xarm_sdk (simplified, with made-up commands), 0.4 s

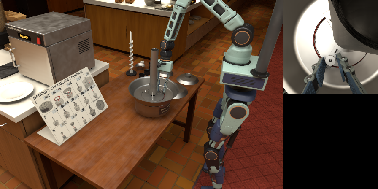R 439 58 141, 1 23 -97, 100 -3 0, 31. Base. Camera 151 1313 923, 27 -80 -54, -95 -33 1
arm.set_servo_cartesian([439.0, 57.9, 140.9, 179.9, -13.1, 88.5])
arm.set_gripper_position(189)
base.move(0.0, 0.0, 0.0)

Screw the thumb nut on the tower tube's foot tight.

arm.set_servo_cartesian([439.2, 57.6, 140.8, 179.7, -12.6, 88.2])
arm.set_gripper_position(109)
